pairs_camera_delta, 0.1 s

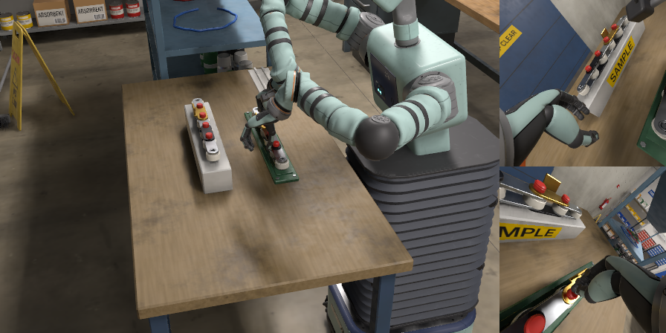R 47 -145 1847, 4 85 53, -53 -43 73, 0, tips 12 39 103, 19 37 103, 5 40 102. L 26 -53 1591, 4 84 54, 99 5 -15, 30, tips 13 -18 104, 20 -60 106, 5 -61 105. Base. Camera 936, -4 -85 -53

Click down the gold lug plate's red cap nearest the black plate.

R: position x=+3 y=+1 z=-24 rotation rx=-0.2 ry=-4.5 rz=-2.9 thumb thumb_x=+4 thumb_y=+27 thumb_z=-17 index index_x=-4 index_y=-10 index_z=-6 middle middle_x=-2 middle_y=-11 middle_z=-6 | L: position x=+6 y=+18 z=-38 rotation rx=-0.1 ry=+0.0 rz=+0.0 grip=+1 thumb thumb_x=+0 thumb_y=+0 thumb_z=+0 index index_x=+0 index_y=+0 index_z=+0 middle middle_x=+0 middle_y=+1 middle_z=+0 | base forward=+0 left=+0 turn_left=+0.0
